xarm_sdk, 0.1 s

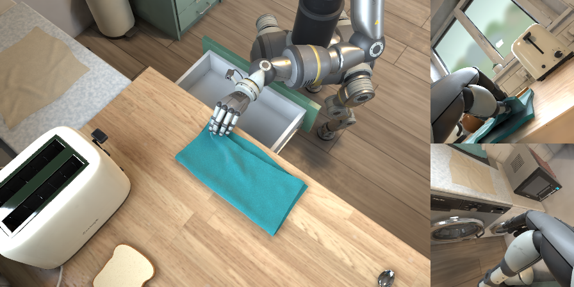R 550 23 1115, 1 0 -100, 100 0 1, 81, tips 13 -10 103, 18 89 104, 3 89 105, -11 90 102, -24 88 86. L 473 559 939, 54 60 -59, -40 -44 -81, 0, tips 12 -35 105, 18 -44 106, 4 -43 106, -11 -39 102, -23 -40 92. Camera 481 965 1696, -1 -43 -90, -99 9 -4
right.set_servo_cartesian([550.0, 22.6, 1114.8, 179.7, -0.1, 90.0])
right.set_gripper_position(850)
right.move_thumb(12.5, -10.3, 103.3)
right.move_index(17.7, 89.0, 104.3)
right.move_middle(3.3, 89.5, 105.3)
right.move_ring(-10.5, 89.9, 102.2)
right.move_little(-23.7, 87.8, 85.8)
left.set_servo_cartesian([473.0, 558.8, 939.0, -126.2, 0.0, -42.0])
left.set_gripper_position(0)
left.move_thumb(12.5, -35.4, 105.2)
left.move_index(17.9, -43.6, 105.9)
left.move_middle(4.2, -42.6, 105.9)
left.move_ring(-10.9, -38.6, 102.4)
left.move_little(-23.2, -39.7, 91.9)

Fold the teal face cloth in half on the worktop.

right.set_servo_cartesian([550.2, 22.6, 1114.7, 179.7, -0.1, 90.0])
left.set_servo_cartesian([473.0, 558.8, 941.0, -126.2, 0.0, -42.0])
left.move_thumb(20.4, -80.3, 73.2)
left.move_index(14.9, -17.2, 91.4)
left.move_middle(4.0, -29.6, 98.1)
left.move_ring(-10.9, -38.7, 102.3)
left.move_little(-23.3, -39.7, 91.9)
